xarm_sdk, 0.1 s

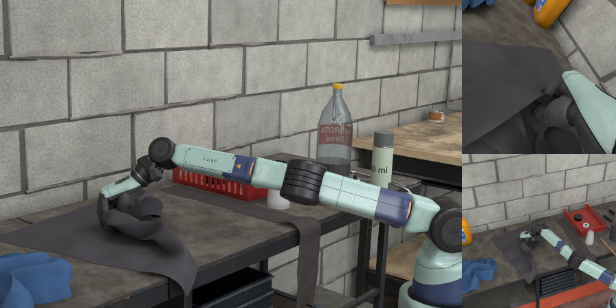R 868 -146 928, 16 3 -99, 98 12 16, 0, tips 19 44 125, 26 56 127, 6 57 131, -10 43 56, -22 41 51. Camera 687 1647 1524, -7 -97 -22, -100 7 2
arm.set_servo_cartesian([867.9, -146.3, 927.9, 170.6, -0.4, 97.2])
arm.set_gripper_position(0)
arm.move_thumb(19.3, 43.9, 124.7)
arm.move_index(25.8, 55.7, 127.2)
arm.move_middle(6.3, 56.8, 130.9)
arm.move_ring(-10.0, 42.6, 55.7)
arm.move_little(-21.7, 41.3, 51.0)

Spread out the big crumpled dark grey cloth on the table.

arm.set_servo_cartesian([871.1, -148.7, 916.6, 170.0, 0.0, 97.2])
arm.set_gripper_position(1)
arm.move_thumb(21.3, 83.7, 101.7)
arm.move_index(17.3, 28.9, 115.0)
arm.move_middle(3.2, 27.1, 110.7)
arm.move_ring(-10.2, 42.9, 55.4)
arm.move_little(-21.0, 40.6, 51.4)
